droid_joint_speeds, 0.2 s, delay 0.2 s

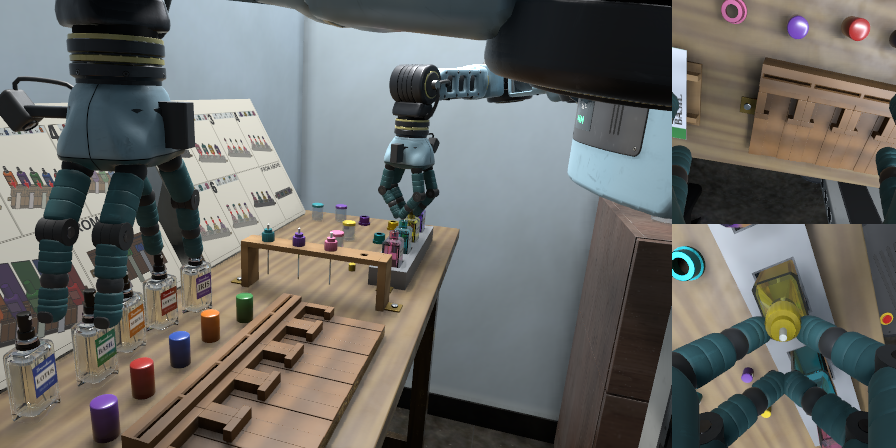R joints 61 83 -68 138 -98 87 87, 328 -275 90, 0 0 -100, -85 53 0, 11, tips 18 -14 130, 19 14 130, -19 6 130, -19 -5 130. L joints 88 50 -81 83 -92 98 -57, 539 284 165, 0 0 -100, 0 -100 0, 112, tips 19 66 131, 19 -66 131, -19 -66 131, -19 66 131. Torso joints 640. Base. Camera 349 613 301, 11 -96 -27, -99 -13 4

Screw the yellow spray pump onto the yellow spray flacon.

[-0.04, 0.08, 0.05, -0.02, 0.03, -0.06, 0.95, 1.00, 0.000, 0.000, 0.000, 0.000, 0.000, 0.005, 0.000, 0.000, 0.000, 0.000, 0.000, 0.000, 0.00, 0.00, 0.00, 0.00, 0.00, 0.00, 0.00, 0.00, 0.000, 0.000, 0.000, 0.000, 0.000, 0.000, 0.000, 0.000, 0.000, 0.000, 0.000, 0.000, 0.000, 0.000, 0.000, 0.00]
